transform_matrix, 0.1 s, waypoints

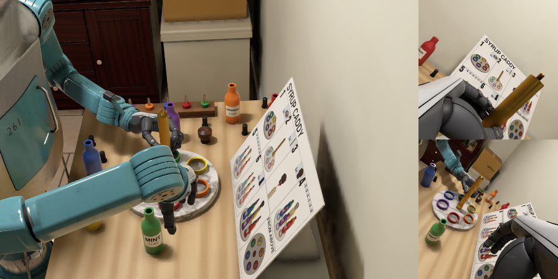R 547 -199 262, 0 0 -100, 6 100 0, 60, tips 15 9 124, 21 84 125, 4 84 125. L 416 118 138, 48 -87 -5, -87 -48 0, 19, tips 16 -31 124, 21 -65 125, 5 -66 125. Base. Camera 789 -874 1026, -20 74 -64, 97 23 -4
right matrix: -0.998 0.058 -0.001 0.547 0.058 0.998 0.003 -0.199 0.001 0.003 -1.000 0.262; gripper: 0.060; thumb: 0.015 0.009 0.124; index: 0.021 0.084 0.125; middle: 0.004 0.084 0.125
left matrix: 0.024 -0.875 0.484 0.416 -0.045 -0.485 -0.874 0.118 0.999 -0.001 -0.050 0.138; gripper: 0.019; thumb: 0.016 -0.031 0.124; index: 0.021 -0.065 0.125; middle: 0.005 -0.066 0.125
base: 0.000 0.000 0.000

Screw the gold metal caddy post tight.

right matrix: -0.998 0.058 -0.001 0.547 0.058 0.998 0.003 -0.199 0.001 0.003 -1.000 0.263; thumb: 0.015 0.010 0.124; index: 0.021 0.083 0.125; middle: 0.004 0.083 0.125
left matrix: 0.019 -0.874 0.486 0.416 -0.041 -0.486 -0.873 0.118 0.999 -0.003 -0.045 0.137; gripper: 0.005; thumb: 0.018 -0.048 0.118; index: 0.021 -0.053 0.121; middle: 0.004 -0.061 0.123
